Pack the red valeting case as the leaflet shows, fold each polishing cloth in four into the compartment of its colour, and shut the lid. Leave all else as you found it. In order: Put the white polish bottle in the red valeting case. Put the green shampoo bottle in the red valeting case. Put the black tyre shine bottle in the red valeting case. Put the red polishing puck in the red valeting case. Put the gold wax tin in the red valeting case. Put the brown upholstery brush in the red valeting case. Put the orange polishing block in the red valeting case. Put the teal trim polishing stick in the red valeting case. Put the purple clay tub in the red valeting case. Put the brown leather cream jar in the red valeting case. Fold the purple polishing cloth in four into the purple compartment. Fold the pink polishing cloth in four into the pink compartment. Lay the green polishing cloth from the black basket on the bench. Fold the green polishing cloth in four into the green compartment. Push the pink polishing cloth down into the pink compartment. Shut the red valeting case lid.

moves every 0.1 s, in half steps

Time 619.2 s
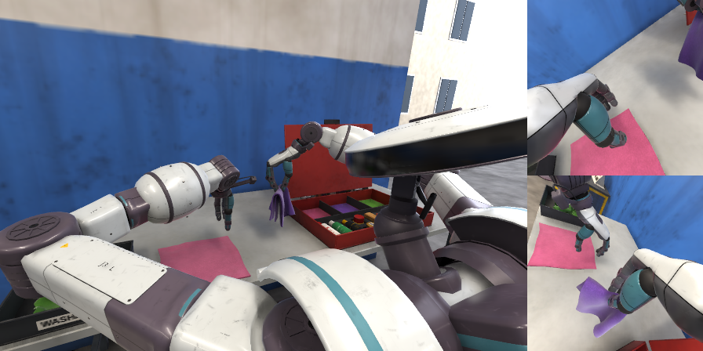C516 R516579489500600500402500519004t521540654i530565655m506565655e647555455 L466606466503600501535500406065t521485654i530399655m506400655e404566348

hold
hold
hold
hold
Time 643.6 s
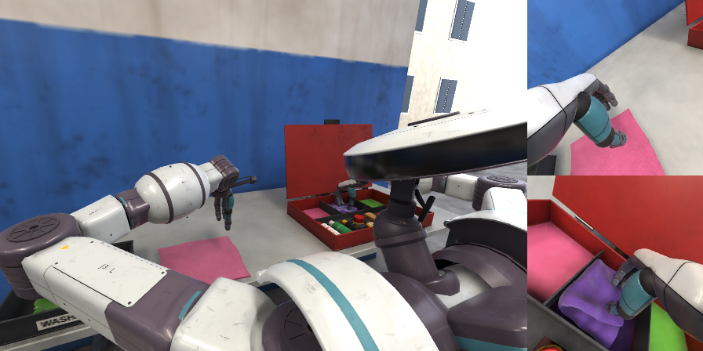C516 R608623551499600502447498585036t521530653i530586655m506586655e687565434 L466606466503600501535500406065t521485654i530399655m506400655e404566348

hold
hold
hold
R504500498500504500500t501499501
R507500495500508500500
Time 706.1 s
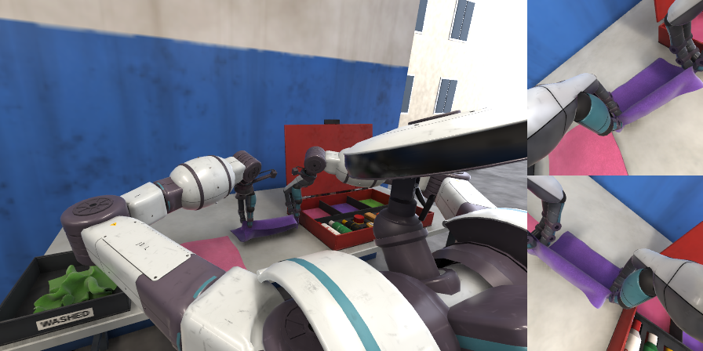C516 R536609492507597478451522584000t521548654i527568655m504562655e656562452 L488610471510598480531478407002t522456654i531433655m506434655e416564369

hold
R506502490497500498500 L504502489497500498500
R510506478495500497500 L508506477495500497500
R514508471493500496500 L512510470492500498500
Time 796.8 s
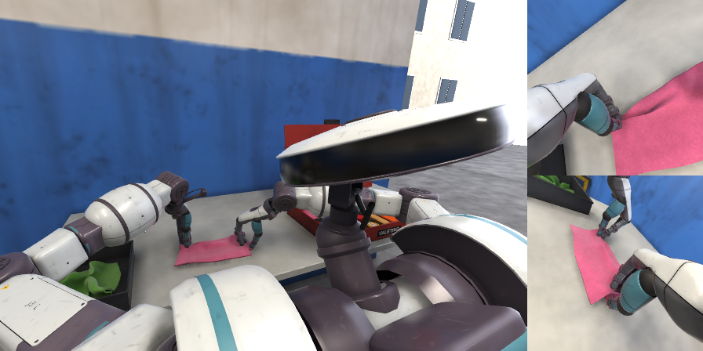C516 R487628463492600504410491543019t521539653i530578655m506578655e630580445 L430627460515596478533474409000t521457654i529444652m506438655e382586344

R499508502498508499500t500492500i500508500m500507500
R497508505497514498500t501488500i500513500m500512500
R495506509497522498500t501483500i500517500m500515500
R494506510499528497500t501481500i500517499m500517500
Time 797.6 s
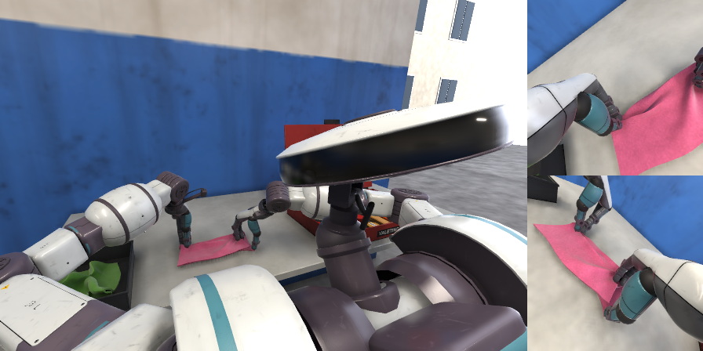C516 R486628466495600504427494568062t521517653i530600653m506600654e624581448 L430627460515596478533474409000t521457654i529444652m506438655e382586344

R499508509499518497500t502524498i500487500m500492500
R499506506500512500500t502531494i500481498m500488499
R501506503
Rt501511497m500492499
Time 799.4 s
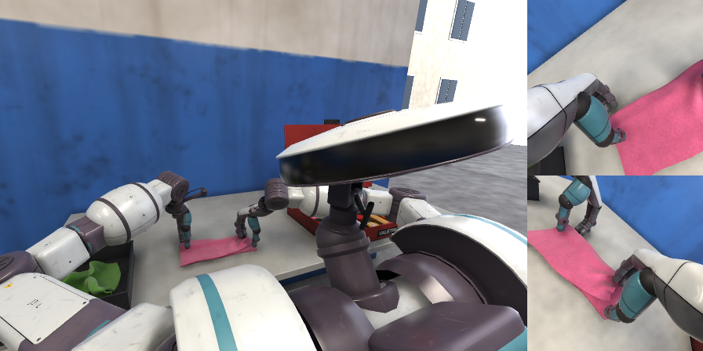C516 R488625467496600504436495576058t521518653i530597654m506597654e623580448 L430627461515596478533474409056t521480653i530404654m506404655e383586345

R501472503t500502500i500499500m500499500 L497484505m500499499
R495466513500492500500 L495470497502510501500m500501500
R486462524500482500500i500499500e495474504 L492458486504520500500
R480460530498476499500 L492450477506528501500e484478472
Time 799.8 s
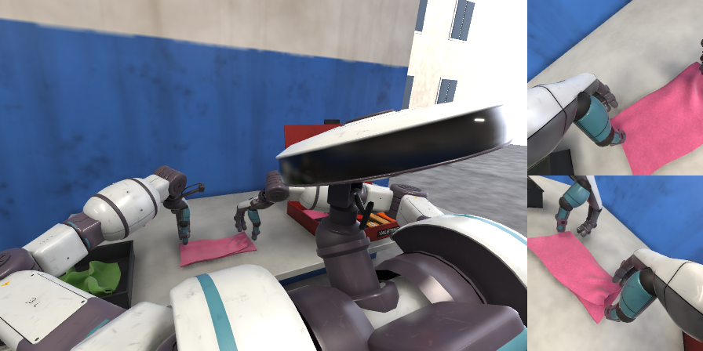C516 R487618470496600504431495572057t521519653i530597655m506597654e623577448 L428621461513597478526476407057t521481653i530404655m506404654e382584344

R478460531498472499500 L497452473507532500500e484480468
R480468527498470499500 L505464475507536500500e486488471
R484484523500470500500 L510482478507536500500
R485492519500470500500 L515488481507536500500
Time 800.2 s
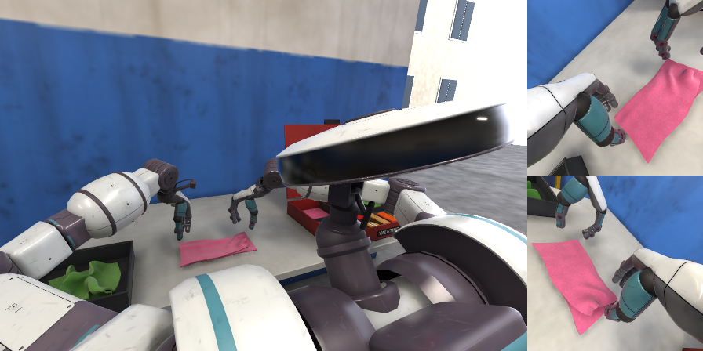C516 R482612475497600502417496556057t521519653i530596655m506597654e620573449 L429613456507598482502481402056t521481653i530404655m506404655e379581338

R485492514497472501500 L515488481507532500500
R490494506497482501500 L512494486505520499500
hold
hold
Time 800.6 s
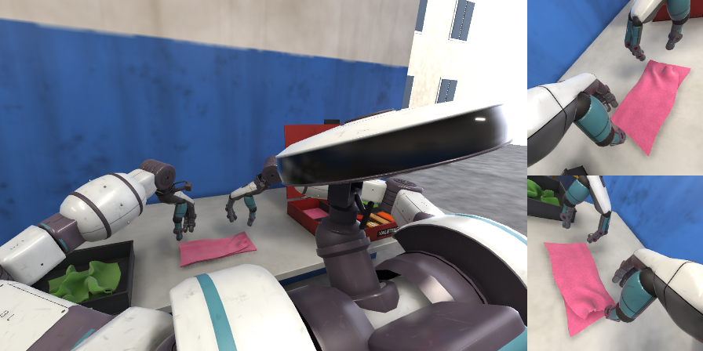C516 R480611477497600501410497544057t521519653i530596655m506597654e618574450 L431612453504599485487485402056t521481653i530404655m506404655e378582335

hold
hold
R494500503500492500500 L505498496502510501500
R486498504500484500500 L510496490504520500500
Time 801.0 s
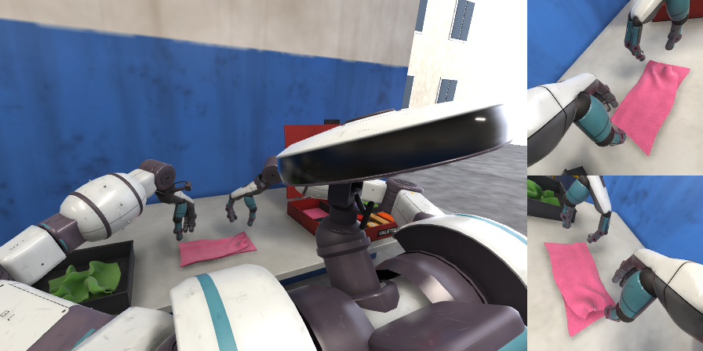C516 R480611477496600501409497542057t521519653i530596655m506597654e618574450 L431611453504599485484486402056t521481653i530404655m506404655e378582335

R479498504498478499500 L517496487506526501500
R476498505498474499500 L520498486506530501500
R475500504498472499500 L524498486507532500500
R476500502500472500500 L526498487507534500500e499502495
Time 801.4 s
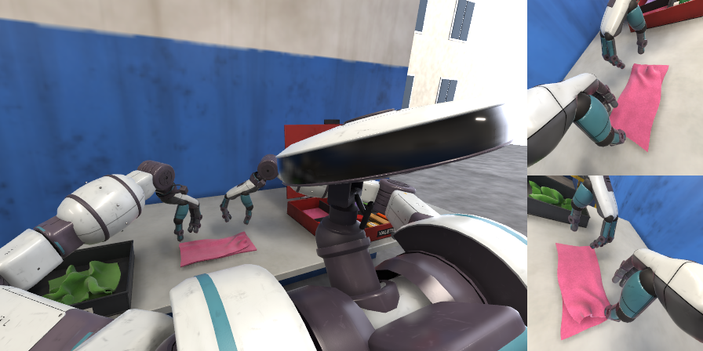C516 R475610478497600499403498525057t521519653i530596655m506597654e612575451 L435611450500599490464490407056t521481653i530404655m506404655e377584333

R475500499500472500500 L527498490507534500500
R476500498498472499500 L528498491507532500500
R474502497498472499500 L528500491505532499500
R472500496498472499500 L527500493507532500500
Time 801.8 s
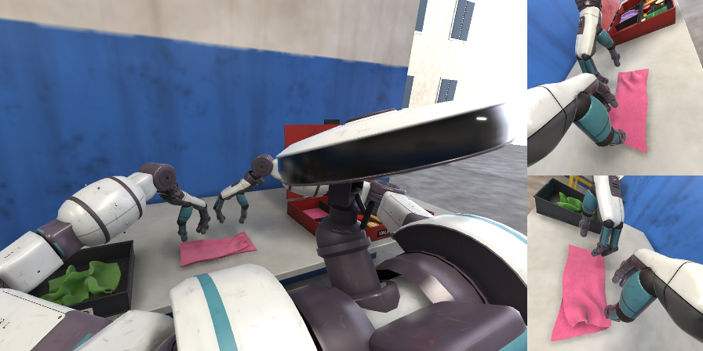C516 R470610478498600498400498504057t521519653i530596655m506597654e605577453 L441610448498600495442495418056t521481653i530404655m506404655e378585334

R473500491498472499500e459500507 L528500495507532500500
R472502489498472499500 L533502496507534500500
R467506486498472499500 L538508499506534501500
R461514484498472499500 L543514502506532501500e511510520
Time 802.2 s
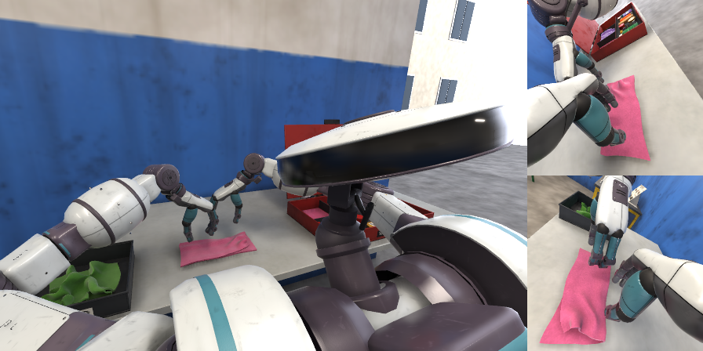C516 R464611475499600497401499484057t521519653i530596655m506597654e595578454 L448611448497600502424499435056t521481653i530404655m506404655e379588336

R458524481500472500500 L548522505507532500500e514514524
R458528476500472500500 L547528506507532500500e516520528
R463528476498476499500 L546530508505528499500e518522529
R469522482498482499500 L539522509504522500500
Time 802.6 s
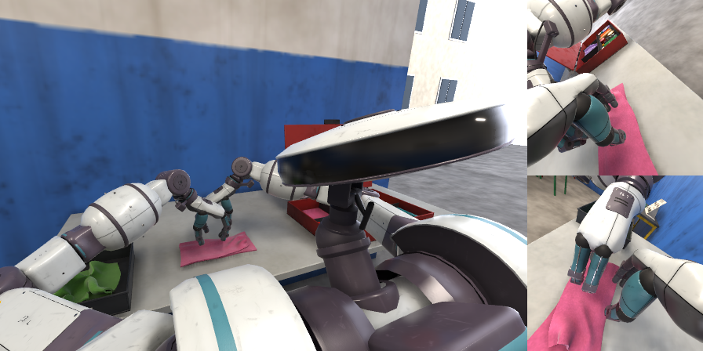C516 R455616471500600496407499464057t521519653i530596655m506597654e584581454 L458616449498600507411502454056t521481653i530404655m506404655e382592342

R481512489500490500500 L522512506503514499500
hold
L501500498
L501500498
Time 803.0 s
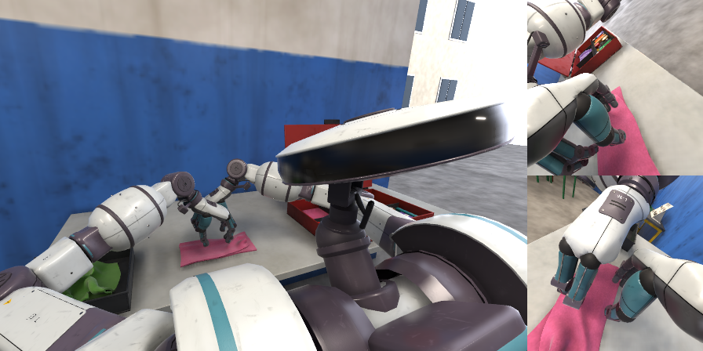C516 R453618469500600496408499460057t521519653i530596655m506597654e581582454 L461618450499600509409502459056t521481653i530404655m506404655e384593344

hold
hold
R500510500 L500510500
R501522498 L500520500
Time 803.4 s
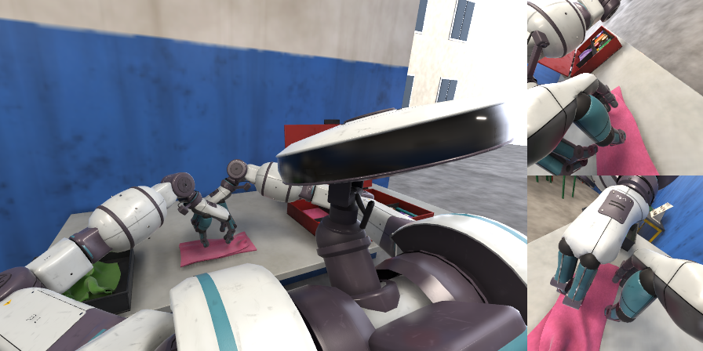C516 R453619469500600496408499460057t521519653i530596655m506597654e581583454 L461619450499600509409502459056t521481653i530404655m506404655e384593344

R501534498 L500532500
R500540500 L500538500
R500536500 L500536500
R500528500 L500528500
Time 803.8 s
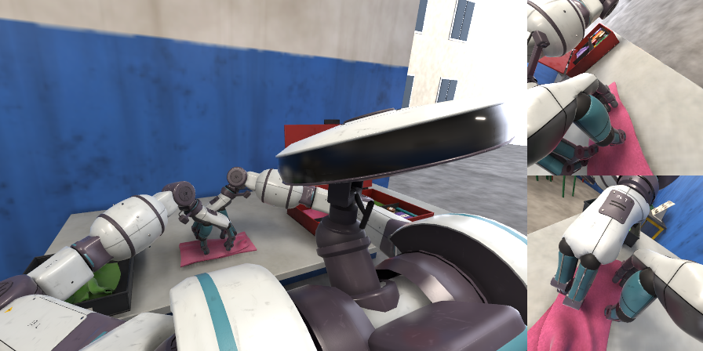C516 R453626469500600496408499460057t521519653i530596655m506597654e581587453 L461626450499600508409502459056t521481653i530404655m506404655e384597342

R500514500
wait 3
L500502500
hold
Rt500501500 L500502500
Ri500500499 Lt501499500
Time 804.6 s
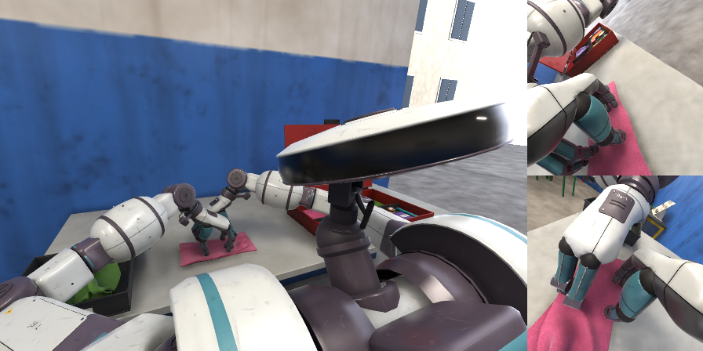C516 R453627469500600496408499460056t521519653i530596655m506597654e581588453 L461627450499600509409502459056t521481653i530404655m506404655e384598342

hold
L500502500
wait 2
R500504500i500500501m500499501 L500504500
R500506500 L500508500t501499499
R500508500
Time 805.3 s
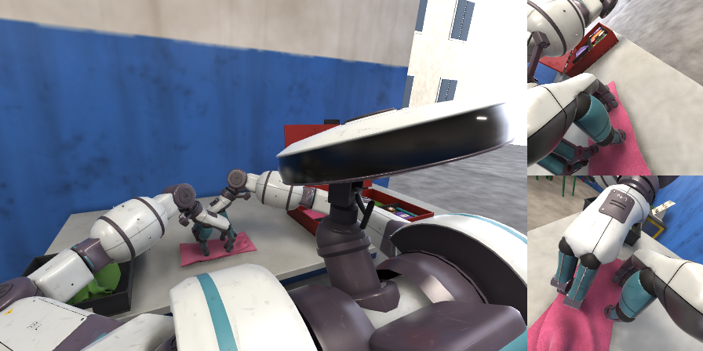C516 R453628469500600496408499460056t521520653i530596655m506596655e581588453 L461628450499600509409502459056t521480653i530404655m506404655e384598342

L500506500
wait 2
L499506502
Lt501500501i500499500m500499500
Rm500500499
Ri500500499
hold
Rm500501500
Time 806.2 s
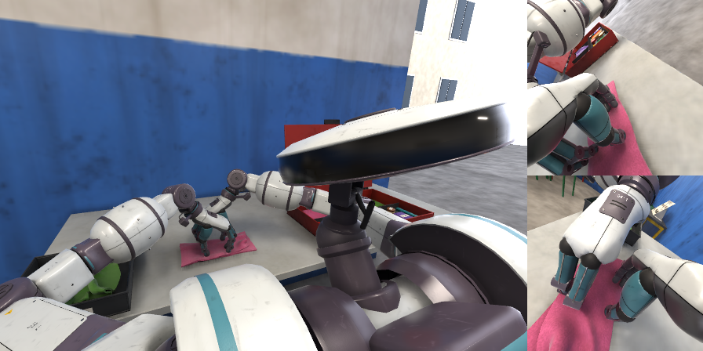C516 R453628469500600496408499460056t521520653i530596654m506596654e581588453 L461628450499600509409502459056t522480653i530404655m506403655e384598342

hold
Rt500504500i500497500m500497500 Lt500497500i500503500m500504500
R499506502t500505500i500496501m500496501 Lt500495500i500505500m500505500
Lm500505500
Rt500504500i500496500m500496500 Lt500496500i500505500m500505500
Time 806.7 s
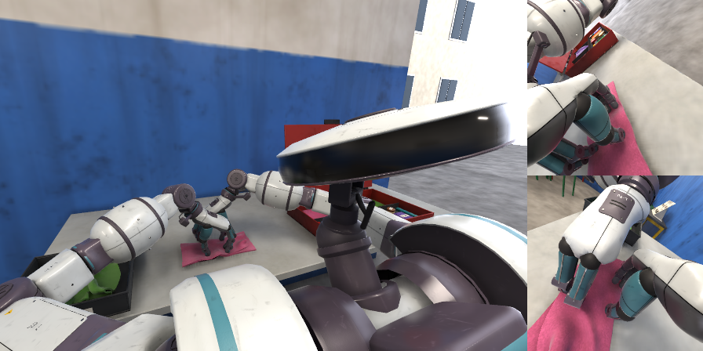C516 R453628469500600496408499460049t521523653i530593655m506593655e581588453 L461628450499600509409502459048t521477653i530408655m506408655e384598342

Rt500504500i500495500m500495500 Lt500496500i500505500m500505500
R502508501t500504500i500494500m500495500 L500506500t500496500i500505500m500505500
Rt500504500m500495500 Lt500496500i500505500m500505500
Rt500504500i500495500m500495500 Lt500496500i500505500m500505500
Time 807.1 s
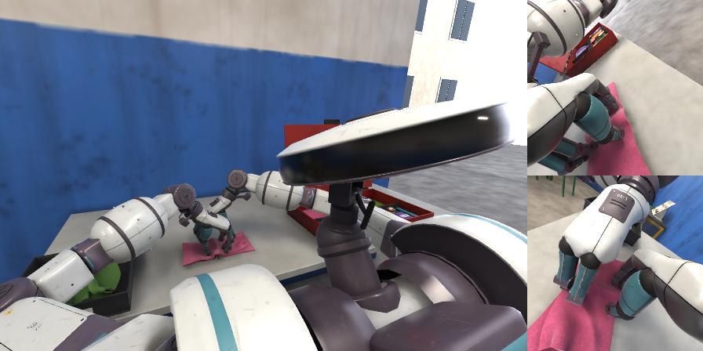C516 R453628469500600496408498460040t521526653i530587655m506587654e581588453 L461628450499600509409502459040t521474653i530413655m506414655e384598342

R499506502t500504500i500494500m500495500 L499506502t501495500i500505500m500505500
Rt500505500m500495500 Lt501495500i500505500m500505500
Rt500505500i500494500m500495500 Lt501495500i500505500m500505500
Rt500505500i500494500m500495500 Lt500495500i500505500m500505500
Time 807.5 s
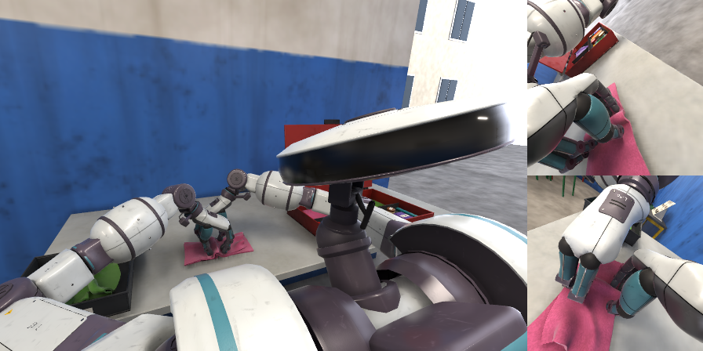C516 R453628469500600496408499460032t521530653i530582655m506582654e581588453 L461628450499600509409502459031t521469653i529418655m506419655e384598342

Rt500505500i500494500m500495500 Lt500495500i500505500m500505500
Rt500505500i500494500m500495500 Lt500495500i500505500m500505500
Rt500506500i500494500m500495501 Lt500495500i500505500m500506500
Rt500506499i500493499m500495500 Lt500494500i500506500m500506500
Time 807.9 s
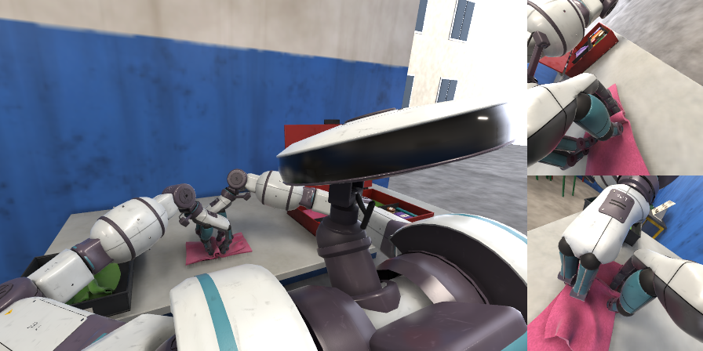C516 R453628469500600496408499460019t521535654i530575655m506575655e581588453 L461628450499600509409502459019t521464654i529424655m506426655e384598342

Rt500506500i500493500m500495500 Lt501494500i500506500m500506500
Rt500506500i500493500m500494500 Lt501493500i500507500m500506500
Rt500506500i500493500 Lt501493499i500507499m500507499
Rt500501500i500491499m500494500 Lt501497499i500508499m500507499
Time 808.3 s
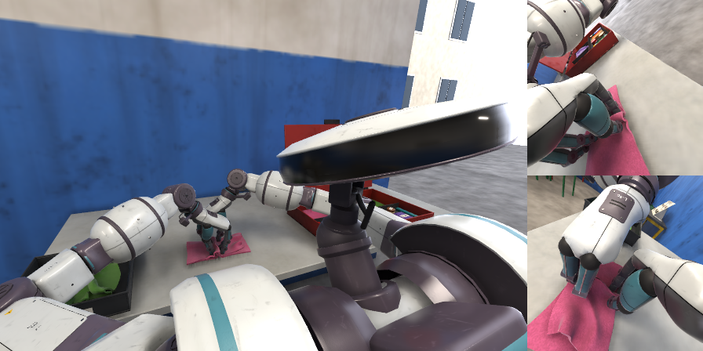C516 R453627469500600496408498460012t521538654i530570656m506571655e581588453 L461627450499600509409502459012t521462654i529428656m505430656e384598342

Rt500500499i500491498m500493499 Li500504499m500505499
Ri500495498m500493499 L499506502t501490498i500507498m501504498
R501506503m500493499 Lt502484496i500509496m501505497
R501506503t500503499m500494499 Lt502480495i500512496m501506497
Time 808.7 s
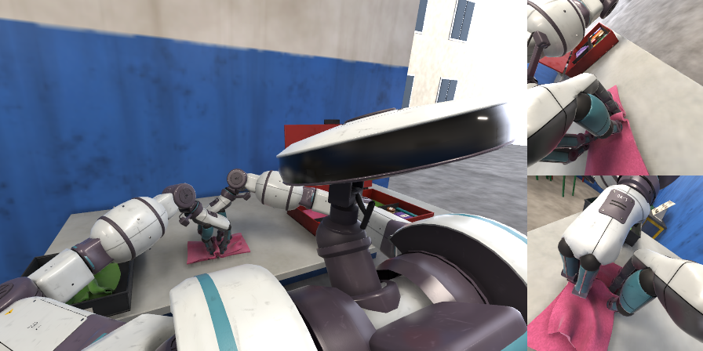C516 R453627469500600496408499460011t522535654i530567655m506565655e581588453 L461627450499600509409502459009t520460654i530431655m506431655e384598342

Rt501514497i499490497m500497498 L498506499m500506497
Rt502523494i499484495m500495496
Rt502530491i499480492m501492495 Lm500507497
Rt502529490i499480491 Lt502482495
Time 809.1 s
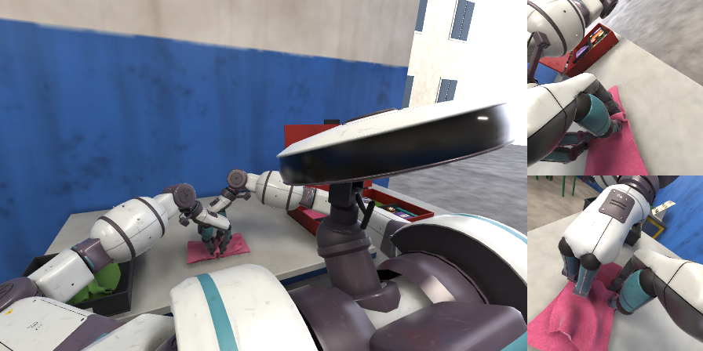C516 R453627469500600496408499460004t523540653i532564655m506565654e581588453 L461627450499600509409502459008t520460654i530432655m505431655e384598342

Rm501491496
Ri495482492
Ri492484493
Ri493483493m500491496
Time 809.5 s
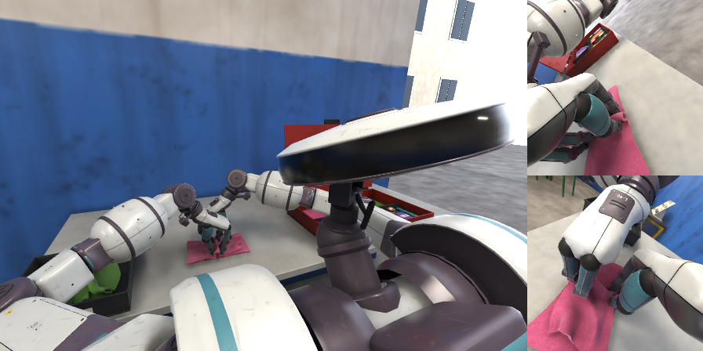C516 R453627469500600496408499460003t523541653i531564655m506564654e581588453 L461627450499600509409502459008t520459654i530432655m505431655e384598342

Rt502527491i499480492
hold
Rt502528491m501491496
Rt503529490i503480492 Lt503482495
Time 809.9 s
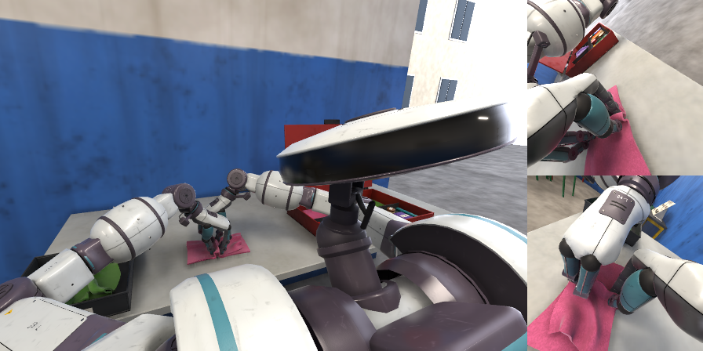C516 R453627468500600496408499460002t521540653i525563655m505563654e581588453 L461627450499600509409502459008t520459654i530432655m505431655e384598342

Rm501491496
R501506503m501490495 Li499511496
R500504500 L500502500
R500502500i494483493 L500500500
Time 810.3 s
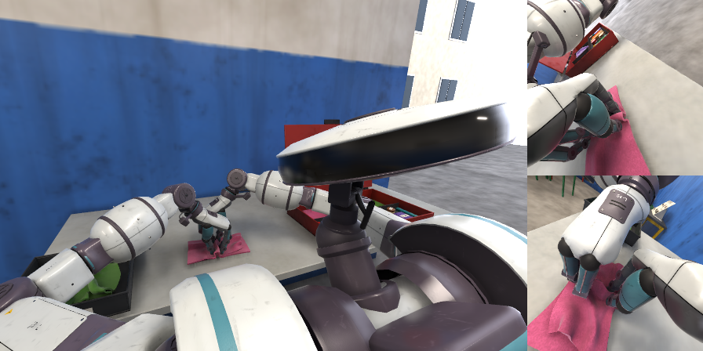C516 R453627469500600496408499460001t525539654i535561654m505561654e581588453 L461627450499600509409502459007t520459654i530432655m505431655e384598342

R501500503t499531489 L499498502
R501496503 L497494501
R501492503i502481492m502492496 L498490499
R499484502 L501484498
